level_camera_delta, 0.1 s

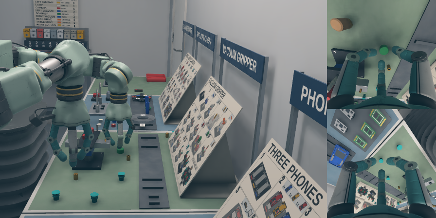R -209 374 820, 0 100 1, -29 -1 96, 29, tips 0 -23 146, 20 11 146, -19 12 147. L -140 483 1193, 0 100 0, 72 0 69, 36, tips 0 36 147, 18 -10 147, -19 -11 146. Base. Camera 523, 1 28 96, 100 -4 0

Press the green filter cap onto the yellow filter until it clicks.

R500500500500500500501t500501500i500500500m501500500 L500519500500500500500t500500499i500500500m500500500 B500500500
